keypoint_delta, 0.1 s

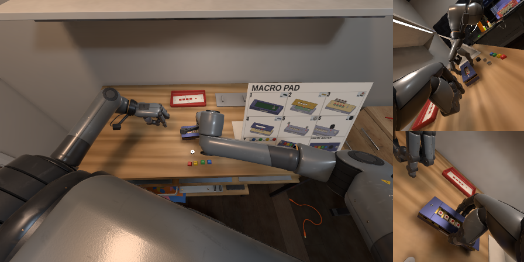R 22 559 383, 1 100 2, -8 -2 100, 54, tips 17 12 124, 27 82 125, 6 82 124, -14 43 56. L -142 540 402, 41 91 4, -91 41 -10, 0, tips 23 -44 80, 23 -47 124, 6 -44 75, -13 -40 67. Head 22 56. Camera 595, 0 83 56, 100 0 0

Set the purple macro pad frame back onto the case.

R500503500499500515501501485t501511499i500495500m500494499r500500500 L500500500t500500500i500500500m500500501r500500500
